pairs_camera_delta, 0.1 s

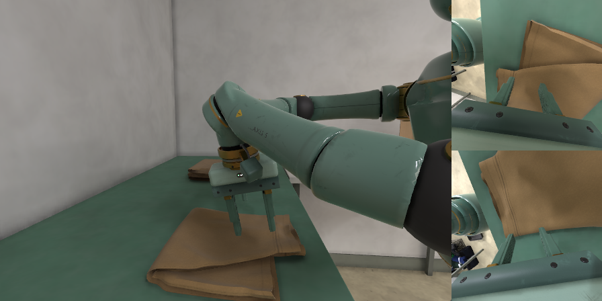R 77 107 619, 17 99 1, -97 17 15, 50. L 51 134 450, 21 95 23, -97 18 15, 50. Base. Camera 259, -1 -99 -12

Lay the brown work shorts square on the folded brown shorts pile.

R: position x=+0 y=+0 z=+0 rotation rx=+0.0 ry=-0.1 rz=+0.0 | L: position x=+0 y=+0 z=+0 | base forward=+15 left=+3 turn_left=-0.1
